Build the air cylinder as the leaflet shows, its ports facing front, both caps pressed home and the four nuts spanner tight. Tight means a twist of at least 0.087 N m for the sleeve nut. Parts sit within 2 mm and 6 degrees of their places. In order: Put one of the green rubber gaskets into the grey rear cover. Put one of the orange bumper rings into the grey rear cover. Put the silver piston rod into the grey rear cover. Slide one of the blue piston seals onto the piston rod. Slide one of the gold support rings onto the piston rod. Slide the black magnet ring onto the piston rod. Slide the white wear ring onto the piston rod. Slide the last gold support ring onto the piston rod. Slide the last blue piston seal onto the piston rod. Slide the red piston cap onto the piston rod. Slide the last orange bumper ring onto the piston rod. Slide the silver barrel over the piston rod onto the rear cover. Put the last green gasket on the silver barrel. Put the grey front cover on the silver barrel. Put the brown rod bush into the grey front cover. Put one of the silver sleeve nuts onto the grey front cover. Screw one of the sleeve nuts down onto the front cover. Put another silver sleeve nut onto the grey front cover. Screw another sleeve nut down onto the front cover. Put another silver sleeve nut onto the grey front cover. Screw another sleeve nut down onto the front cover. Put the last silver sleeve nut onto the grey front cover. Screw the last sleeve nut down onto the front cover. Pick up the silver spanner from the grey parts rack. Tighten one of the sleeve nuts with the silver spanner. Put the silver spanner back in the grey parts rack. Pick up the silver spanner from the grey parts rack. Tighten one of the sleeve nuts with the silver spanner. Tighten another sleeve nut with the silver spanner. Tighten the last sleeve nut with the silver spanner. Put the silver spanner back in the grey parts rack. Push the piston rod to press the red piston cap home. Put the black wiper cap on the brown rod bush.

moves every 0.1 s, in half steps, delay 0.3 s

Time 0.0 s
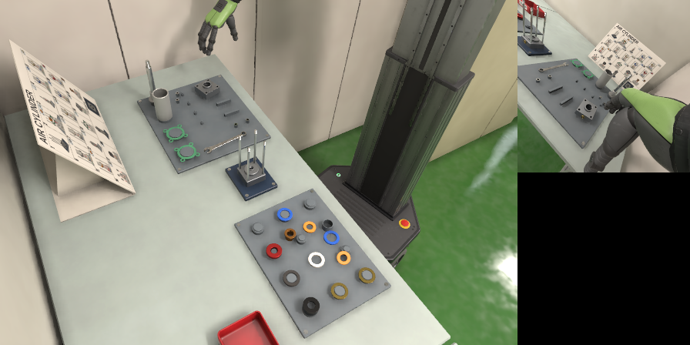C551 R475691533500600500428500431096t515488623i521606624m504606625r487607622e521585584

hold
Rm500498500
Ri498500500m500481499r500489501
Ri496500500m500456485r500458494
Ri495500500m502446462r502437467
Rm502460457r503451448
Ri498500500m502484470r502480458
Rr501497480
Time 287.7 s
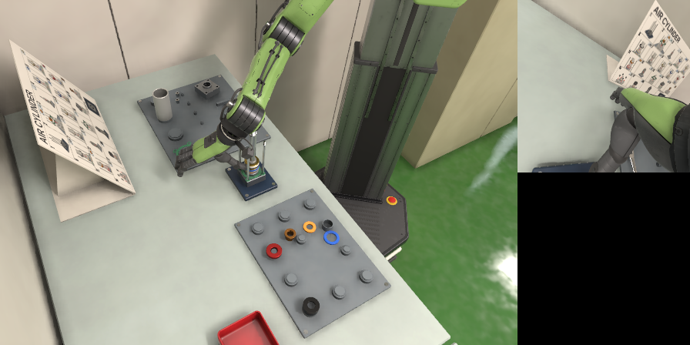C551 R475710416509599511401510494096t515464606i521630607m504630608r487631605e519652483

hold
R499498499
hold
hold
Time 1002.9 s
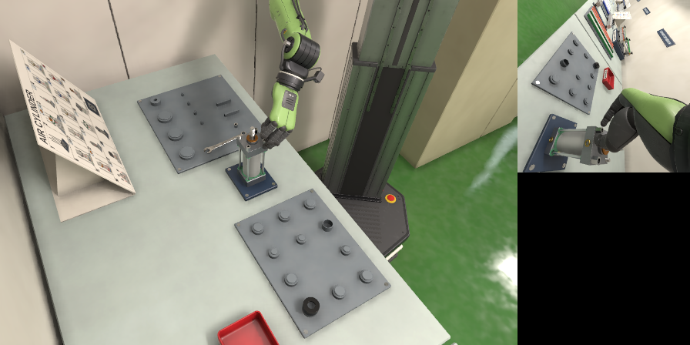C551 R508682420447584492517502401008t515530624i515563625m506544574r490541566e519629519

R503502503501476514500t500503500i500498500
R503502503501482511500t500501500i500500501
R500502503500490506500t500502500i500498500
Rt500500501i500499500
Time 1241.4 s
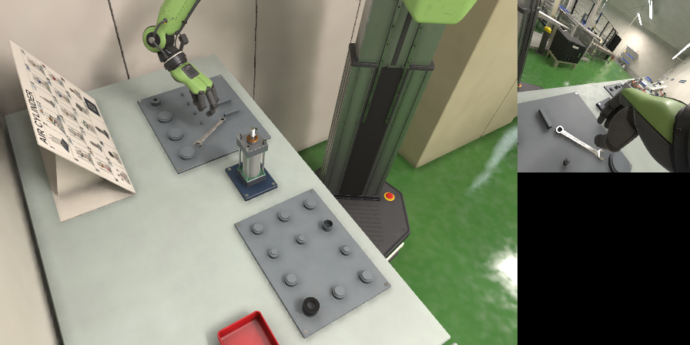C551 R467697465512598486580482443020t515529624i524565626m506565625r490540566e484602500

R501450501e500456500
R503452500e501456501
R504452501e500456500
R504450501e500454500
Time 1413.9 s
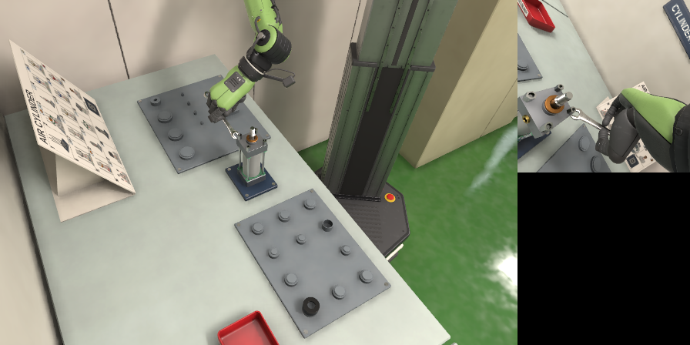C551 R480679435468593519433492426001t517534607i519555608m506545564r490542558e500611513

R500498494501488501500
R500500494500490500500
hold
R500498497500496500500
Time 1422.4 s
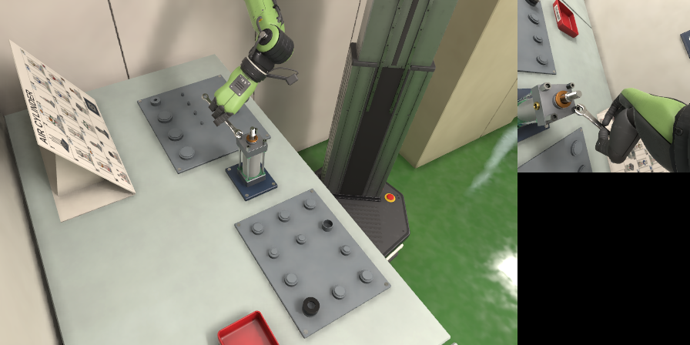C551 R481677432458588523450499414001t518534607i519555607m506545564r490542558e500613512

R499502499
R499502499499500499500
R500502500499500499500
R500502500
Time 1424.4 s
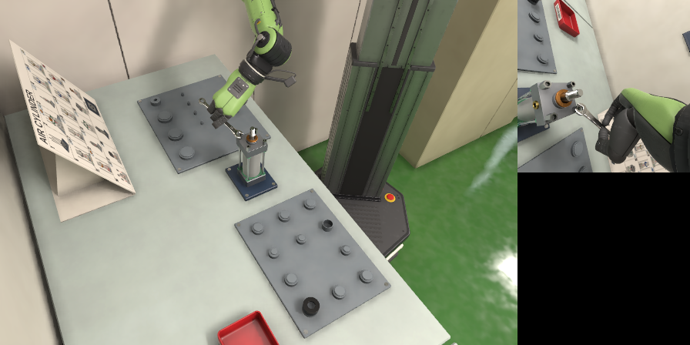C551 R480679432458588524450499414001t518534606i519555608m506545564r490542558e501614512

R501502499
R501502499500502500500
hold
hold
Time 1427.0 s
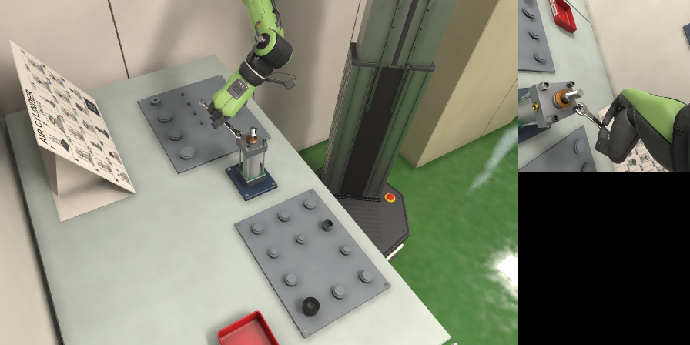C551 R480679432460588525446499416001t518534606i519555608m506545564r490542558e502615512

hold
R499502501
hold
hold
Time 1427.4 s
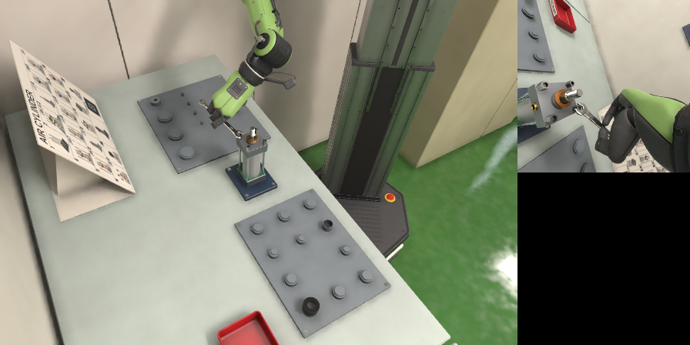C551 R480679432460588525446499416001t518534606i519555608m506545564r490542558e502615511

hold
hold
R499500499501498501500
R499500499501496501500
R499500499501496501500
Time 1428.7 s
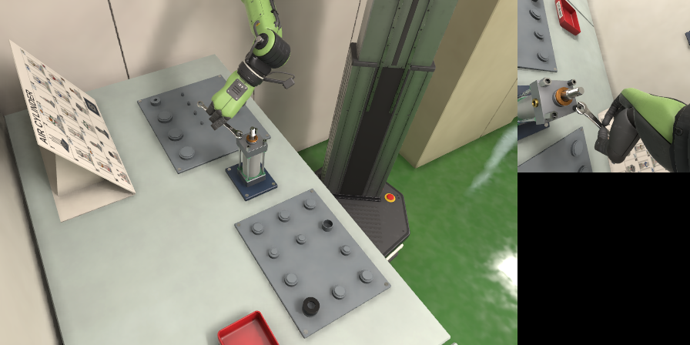C551 R479680432457587524451500413001t519534606i519555608m506545564r490542558e502614512

hold
hold
hold
R499500501
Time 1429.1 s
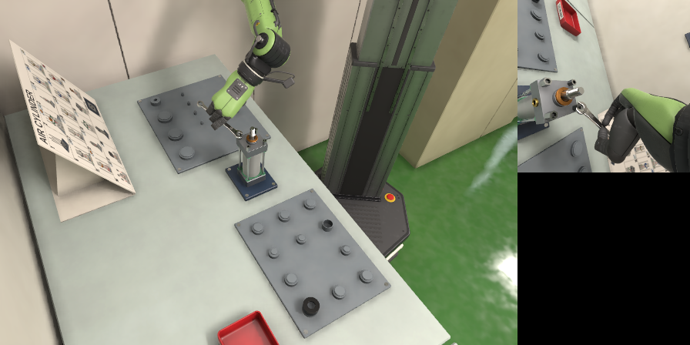C551 R479680432457587524451500413001t519534606i519555608m506545564r490542558e501614512

R499500501497502500500
R499500501497504500500t499504498
R497502503
R497502503500502500500
R497500503501502501500
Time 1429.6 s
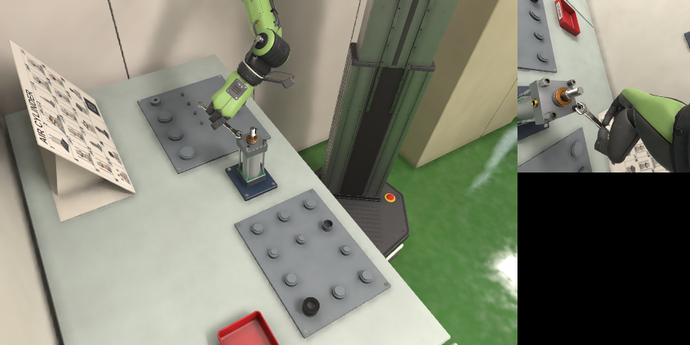C551 R479679432458588523450499413001t519534606i519555608m506545564r490542558e501614512

R500498503503504503500
R500498503504502501500
R501498501504502501500
hold
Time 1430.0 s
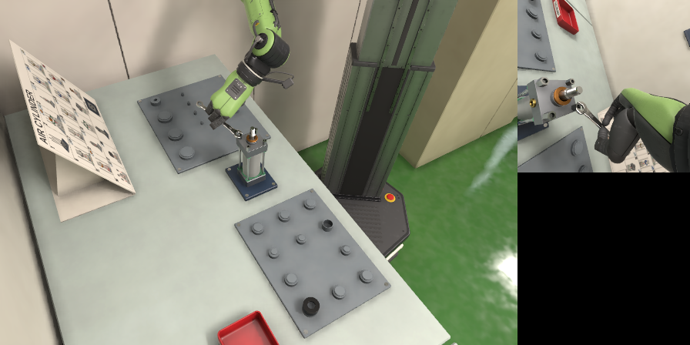C551 R479680432458587525449500414001t519534606i519555608m506545564r490542558e501614512

R500500500
hold
hold
Rt498504498i501496498
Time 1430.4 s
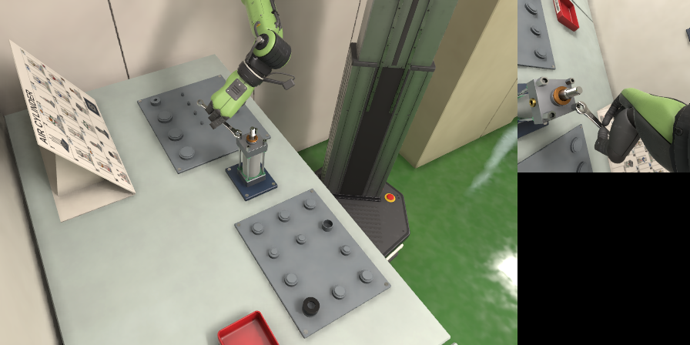C551 R479679432458586527448501415001t519534606i519555608m506545564r490542558e502616511

R500502503500502500500
hold
R500502503
R501502501
hold
R501502501500502500500
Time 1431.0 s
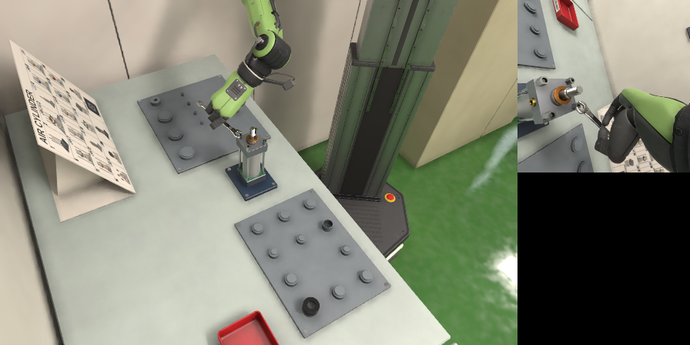C551 R479680433458586528447501415001t519534606i519555608m506545564r490542558e502616511

R500502500
hold
R499502499
R500502500
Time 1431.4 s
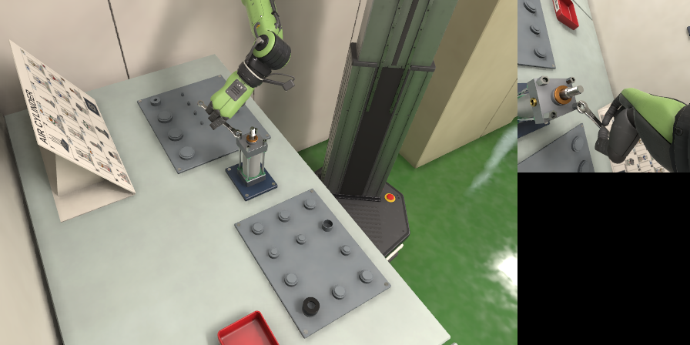C551 R479680433459587528446502416001t518534607i519555608m506545564r490542558e503616511

R501502499499500499500
R501502501
hold
hold
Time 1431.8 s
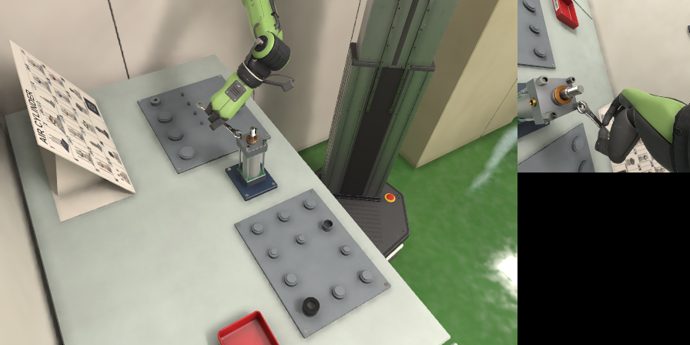C551 R479680433459587528446502416001t518534607i519555608m506545564r490542558e503617511

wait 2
R497498500501500501500
R496498502
R495498503
R493498505500502503500
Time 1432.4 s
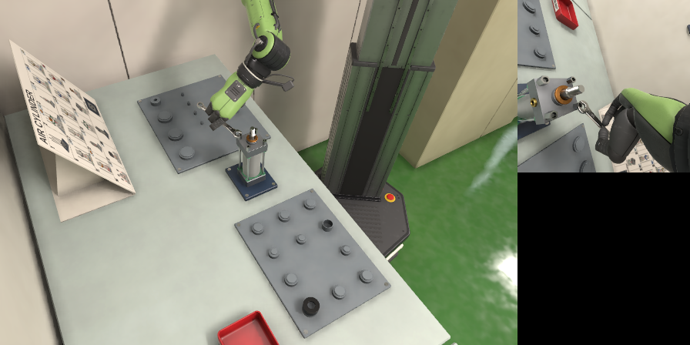C551 R479681433459587528446501416001t518534607i519555608m506545564r490542558e503616511

R492498506501504501500
R495500506504508501500
R499500507509512502500
R503502508507518501500
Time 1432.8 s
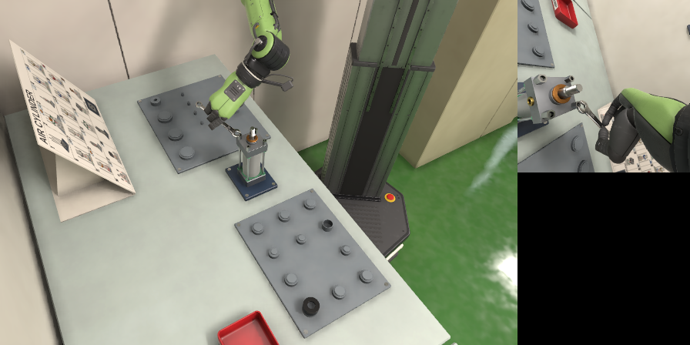C551 R477680433459586529445501416001t518534606i519555608m506545564r490542558e502616511

R506506511503522497500t501504498
R506506511500524497500
R506506511500524497500
R509504508500522497500t500504499i500496498
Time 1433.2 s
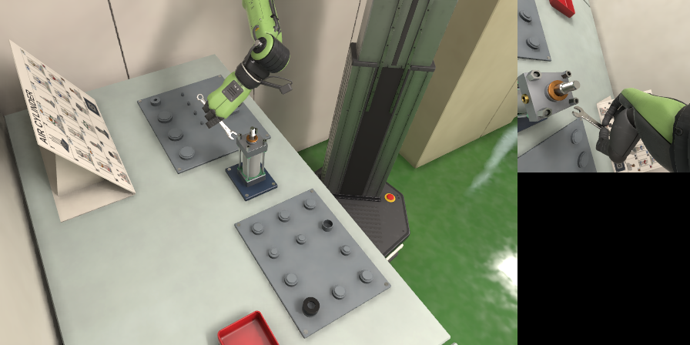C551 R477681435462585536437505423000t517535606i519555608m506545564r490542558e505620509

R510504509499520499500
R510502507499520499500
R510502507499520499500
R510500507499518499500
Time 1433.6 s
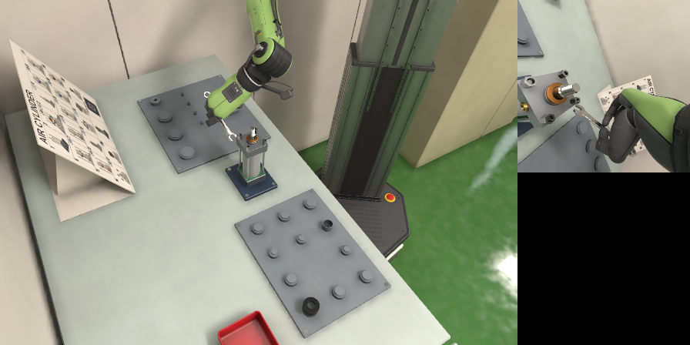C551 R479682438470586542425506434000t518535606i519555608m506545564r490542558e508623507

R509500505499514499500
hold
R501500501
hold
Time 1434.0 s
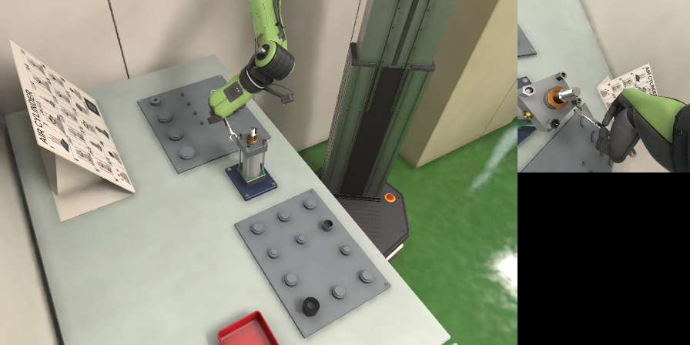C551 R481682439477587544417506445000t518536606i519555608m506545564r490542558e510626505

hold
R496502504499500501500
R492504509495500503500
R491510513489500503500
R491514516485498502500
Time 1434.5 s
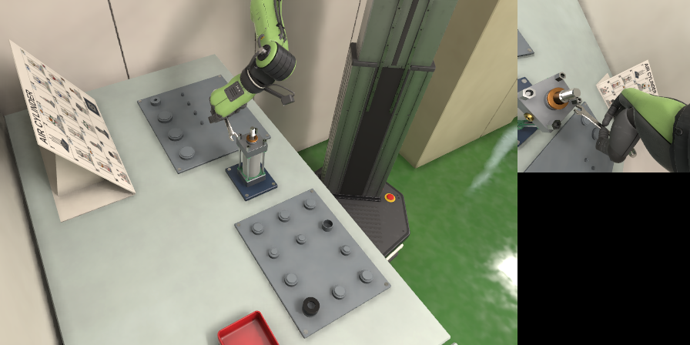C551 R482683440478587544416506446000t518536606i519555608m506545564r490542558e509625505

R495520517484498499500
R499526516484500497500
R499530516487500496500
R495530517490502496500
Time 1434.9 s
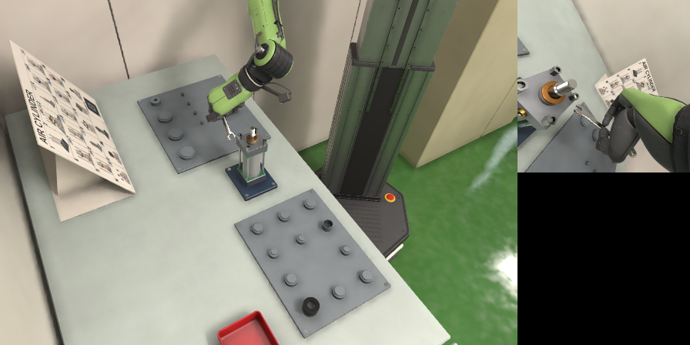C551 R479685442477590537416501445000t518536606i519555608m506545564r490542558e507621511

R492530517493502496500
R491530516493504496500
R489532515491504495500
R489532512488502495500
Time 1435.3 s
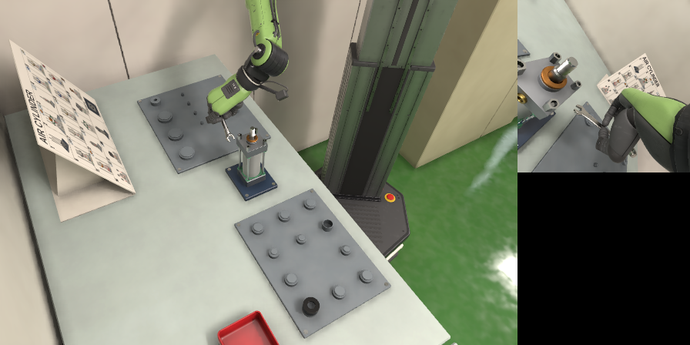C551 R479691446480594529416499446000t518536606i519555608m506545564r490542558e507619515

R492532512488502495500
R496532513490504493500
R499532513490504493500
R499532513490504493500
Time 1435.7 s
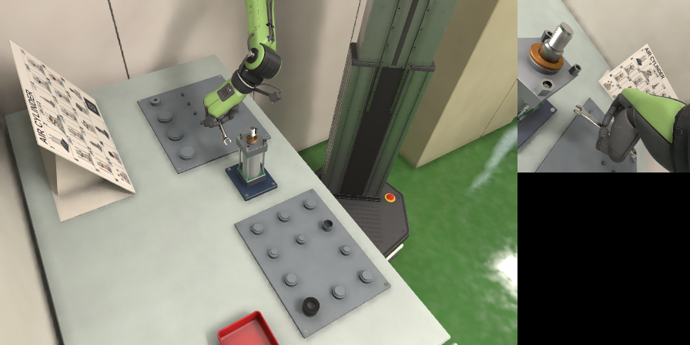C551 R477698448484596523415498448000t518536606i519555608m506545564r490542558e507619517

R498532511490504493500
R498534509488504492500
R496534507487504491500
R496534507487506491500
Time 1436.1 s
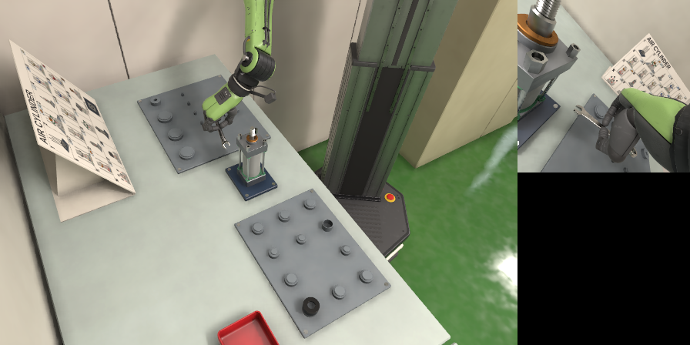C551 R477705451490598517413500450000t518536606i519555608m506545564r490542558e509620519

R496530507487506491500
R497528506488504492500
R497522503490502493500
R499516501491502495500t499502499i501495497
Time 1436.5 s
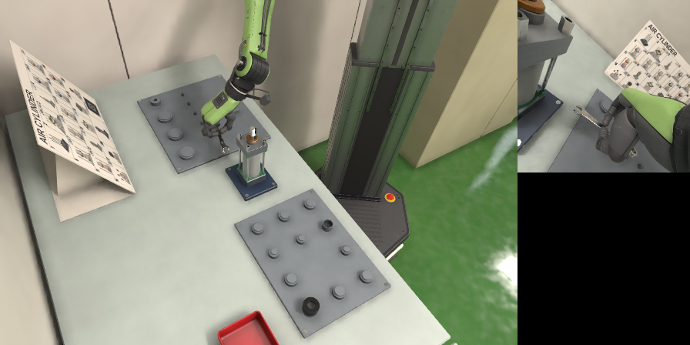C551 R476713452497600508411501454000t518536606i519555608m506545564r490542558e511622520

R499514501
R500518503
R501518501500500500500
R501514499500500500500
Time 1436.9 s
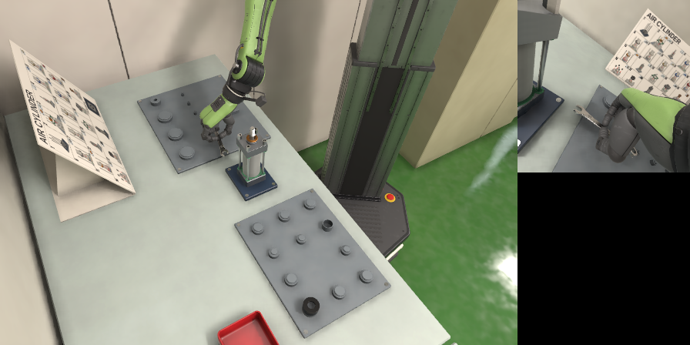C551 R476717452501600501411501455000t518536606i519555608m506545564r490542558e512623520

R500512500500500500500
R500508500
R500504500
R499502499
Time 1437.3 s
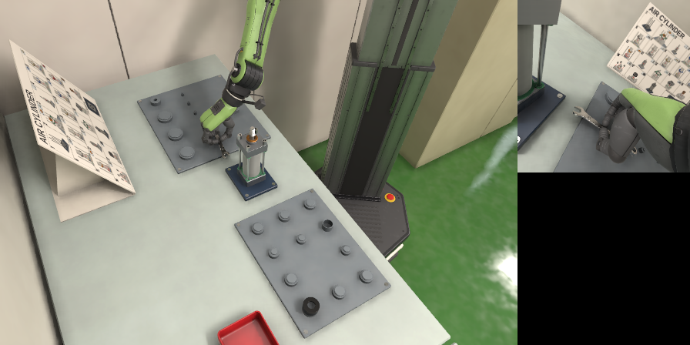C551 R476721453502600501411502455000t517535606i519554608m506545564r490542558e515626518

hold
hold
R501500501
hold
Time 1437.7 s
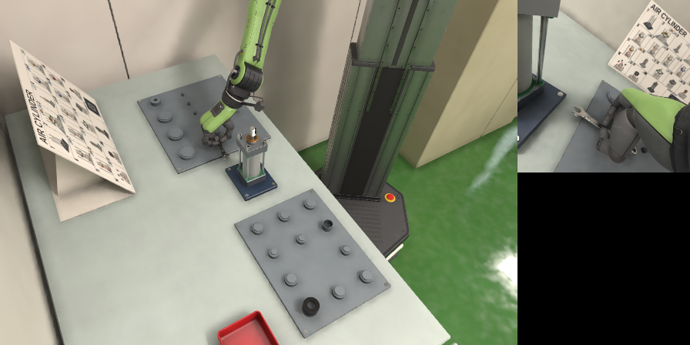C551 R476722453502600501411502455000t517535606i519554608m506545564r490542558e515626518

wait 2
Rt500502499i501498499
Rt499500500i500499500
Rt500498500i500502500
Rt500497500i499503500
Rt500492500i498510500m500500502r500499502
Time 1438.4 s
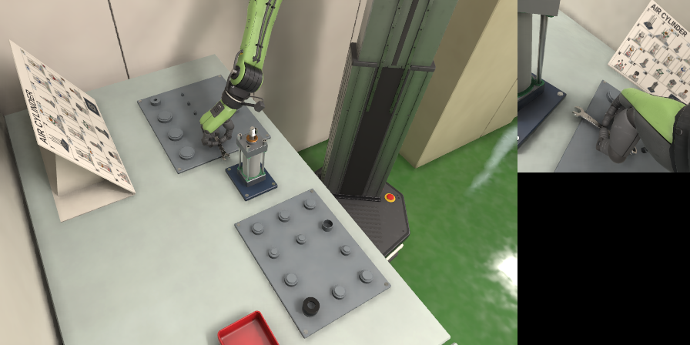C551 R476722453502600501411503455000t517535606i519554608m506545564r490542558e515626518

R500500500500500500500t500493501i498510500m500499506r500499505
Rt500496500m500500506r500499506
Ri500503500m500500506r500499505
Rm500500504r500499503
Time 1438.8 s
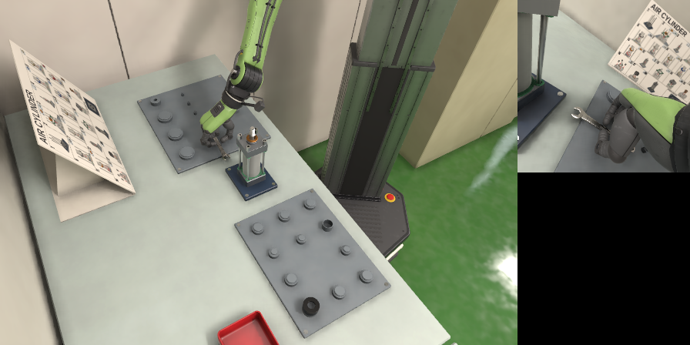C551 R476722453502600501411503455008t517530606i518561608m506544565r490542559e515626518

Rm500499503
Rr500500501
Rm500500501
Rr500500501
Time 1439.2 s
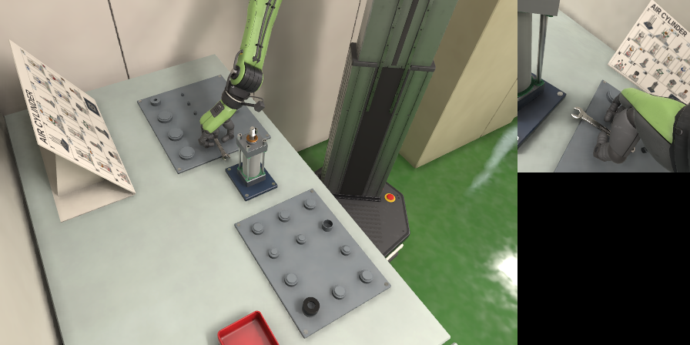C551 R476722453502600501411503455012t517528606i518566608m506544573r490540565e515626518

hold
R501502501
R501504501500498500500
R501504501
R500504500
R500504500
hold
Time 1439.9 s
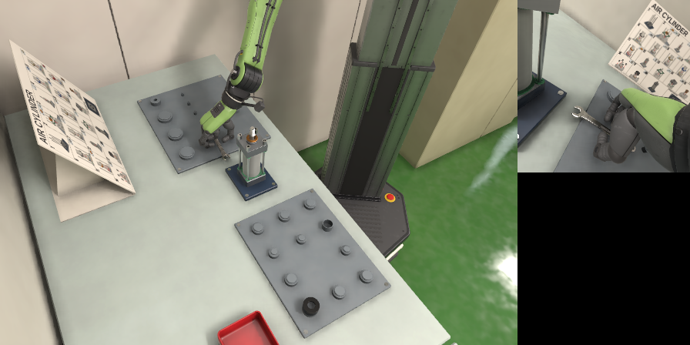C551 R476723453503600501411503454012t517528606i518566608m506544574r490540566e515627518

hold
hold
R501502499
Ri499501500
hold
R500502500
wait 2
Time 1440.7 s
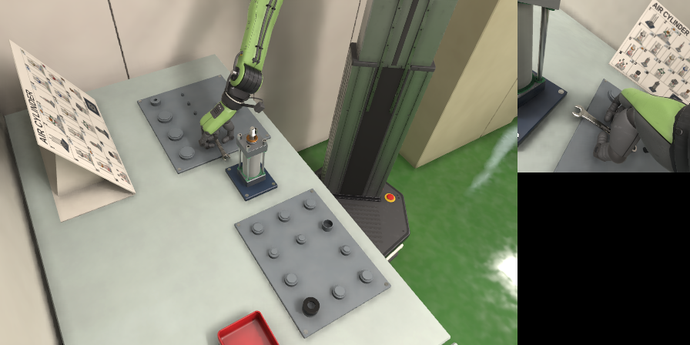C551 R476723453503600501411503454012t517528606i517566607m507544574r490540566e516627517

hold
hold
R501502501e497504503
hold
Ri499501501
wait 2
Rt500505500i500496501
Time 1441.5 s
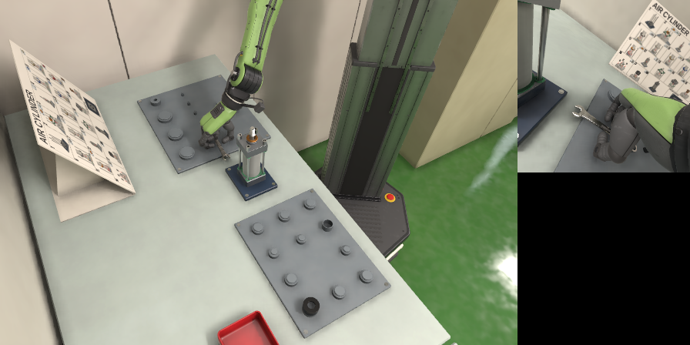C551 R476723453502600501411503454012t517528606i517566607m507544574r490540566e515627518

R500504500
Rt501504500i501495500
Ri501495500
Rt500501500
Rt500502500i500496501
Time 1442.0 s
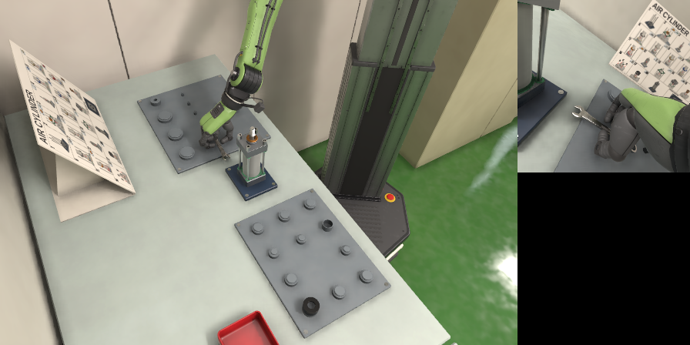C551 R475723453502600501411502454006t517532606i518562607m507544574r490540566e515627517

Rt500503500i500496501
Rt500503500i500496501
Rt500503500i500496501
R503504503t500500499i500499499
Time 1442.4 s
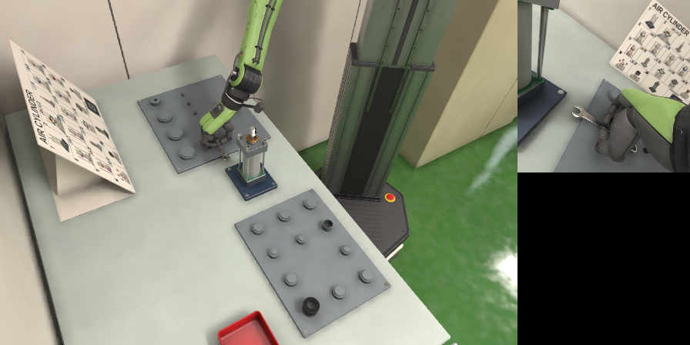C551 R475723453502600501411502454001t518534606i519557607m507544574r490540566e515627517

Rt501502498i501497498m500500497r500500497
hold
Rt500504499i500496499m500500497r500500497
Ri500496499m500500497r500500497
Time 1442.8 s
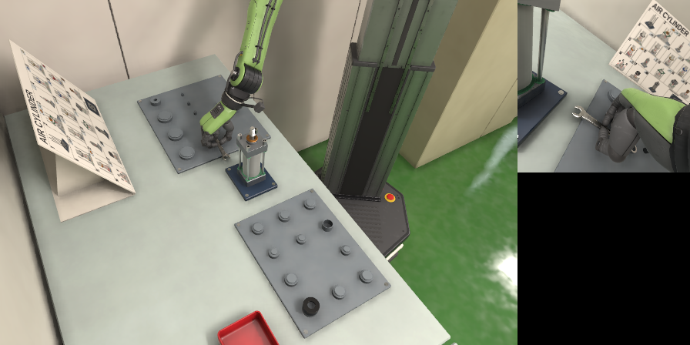C551 R476723453502600501411502454000t518535606i519556608m507544574r490540566e515627518

Rm500500497r500500497
Rm500500497r500500497
hold
R501502501m500500497r500501498
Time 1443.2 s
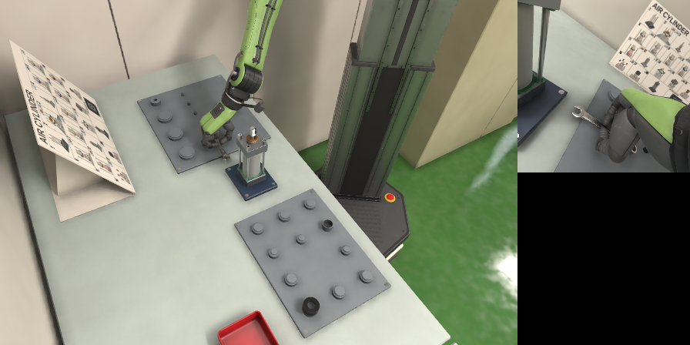C551 R476723453502600501411502454000t518535606i519556608m507544569r490540561e515627518

R501498501
R500494500501498501500
R500488500m500501499r500501499
R500482500
R500480500
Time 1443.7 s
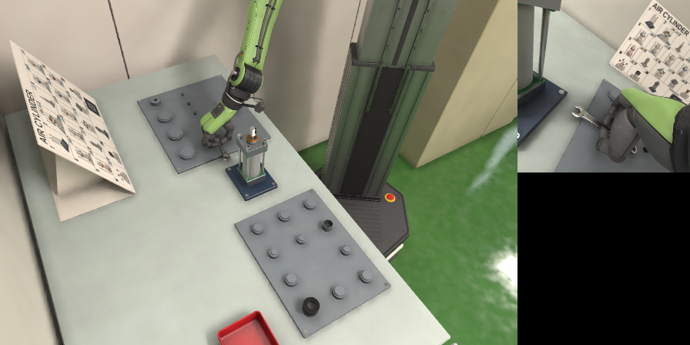C551 R476723453502600501411503454000t518535607i519556608m507544565r490541558e515627518

R500482500499500501500
R500484500
R500486500
hold
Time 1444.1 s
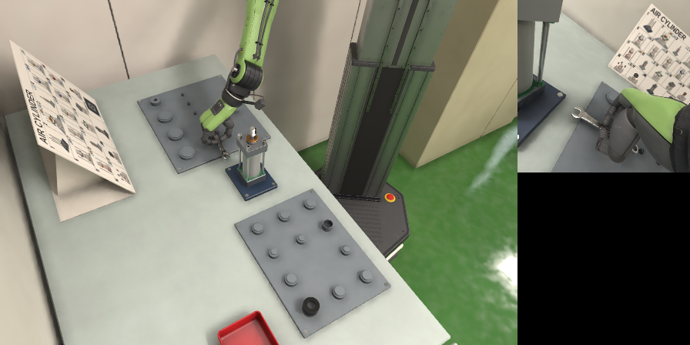C551 R476720453501600501411502454000t518535607i519556608m507545565r490542558e513624520

hold
hold
hold
hold
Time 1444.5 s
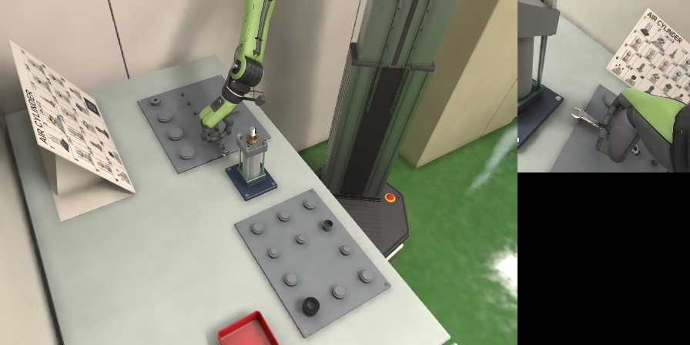C551 R475717453501600501411501454000t518535607i519556608m507545565r490542558e512623520

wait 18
R500492500501498501500
R500486500503496503500
R499478499506494505500
R497472497507492507500
R498466496507490507500
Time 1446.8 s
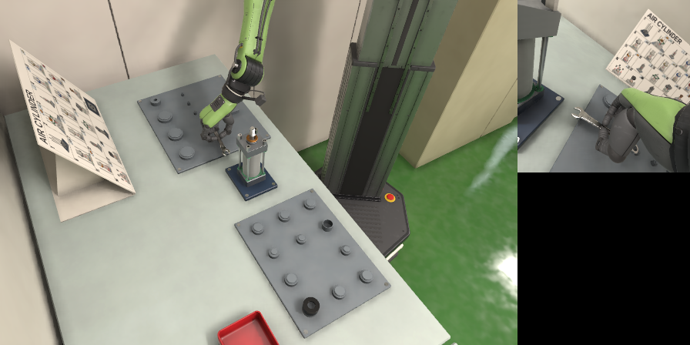C551 R475716453500600502412501452000t518535607i519556608m507545565r490542558e511622521

R498464493505488507500
R501464487505488507500t500503498i501496497
R501466484505488507500
R502468483505490507500
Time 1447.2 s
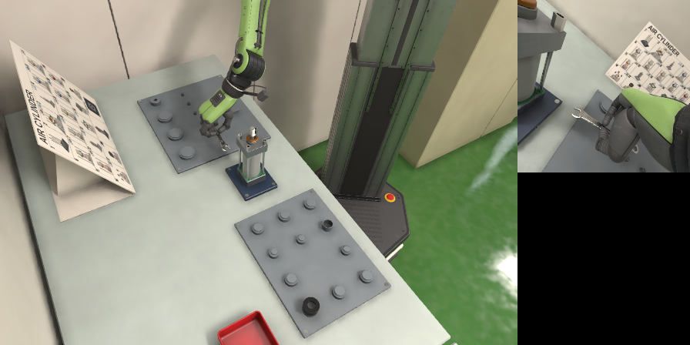C551 R475709452495600506415499447000t518535607i519556608m507545565r490542558e507617521

R502466480503490505500
R505468480503490505500
R505468480503490505500
R503468481503490505500
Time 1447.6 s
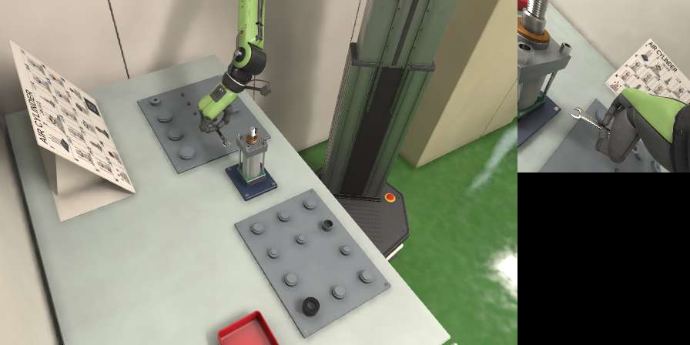C551 R475702449489599508420496440001t518534607i519555607m507545565r490542558e503613521

R505468480502488507500
R505470480503490505500
R506474481502492504500
R505480486500494503500
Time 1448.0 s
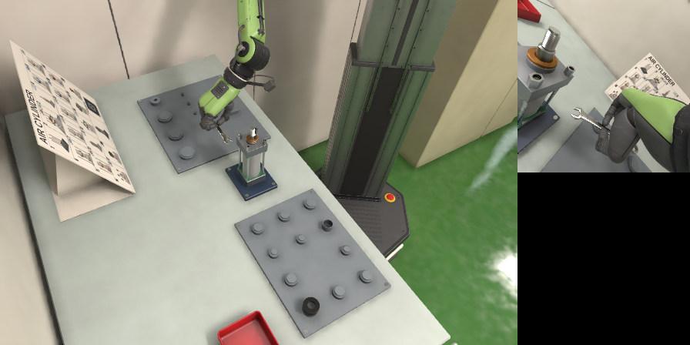C551 R475696445485598509425494435001t518534607i519555607m507545565r490542558e501610519

R504486490500496503500
R503492494
R500496497500498500500
hold
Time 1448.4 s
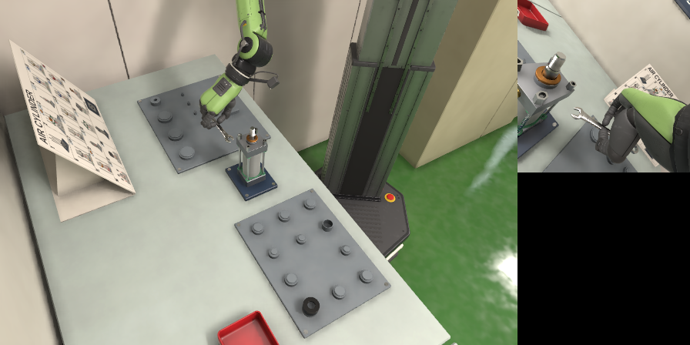C551 R476691441481598509429492430001t518534607i519555607m507545565r490542558e498607518

R500500500
hold
B500500491
B500500477
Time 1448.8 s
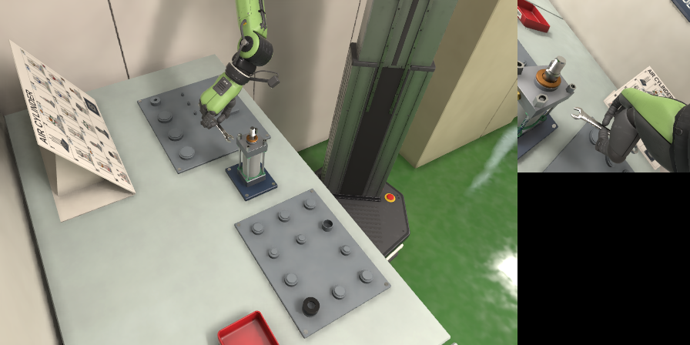C551 R476691441480598509429492430001t518534607i519555607m507545565r490542558e498606517

R500500503 B500500469
B500500475
hold
hold
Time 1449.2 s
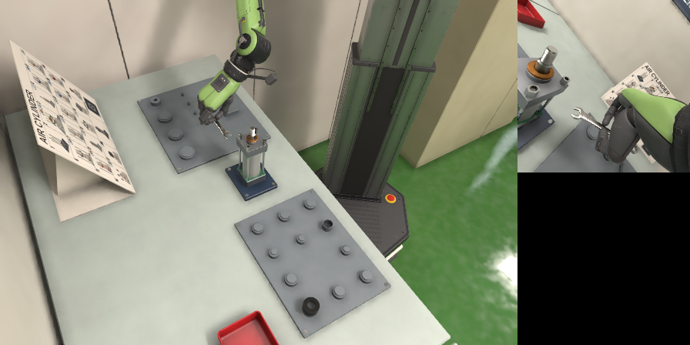C551 R473691446481598510427492433001t518534607i519555607m507545565r490542558e498606521

hold
R503500497
hold
hold
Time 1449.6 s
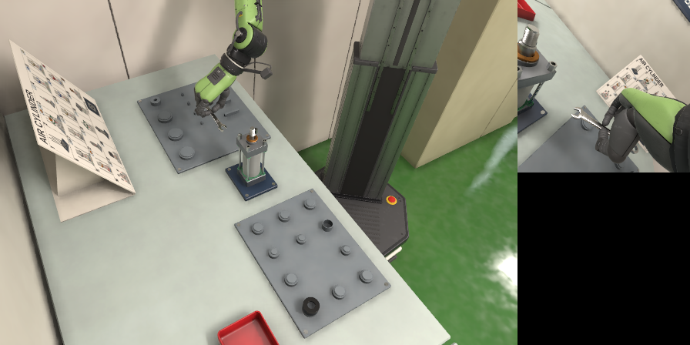C551 R471691451481598510424492435001t518534607i519555607m507545565r490542558e499606526

hold
hold
R501496496
R501492493501498501500
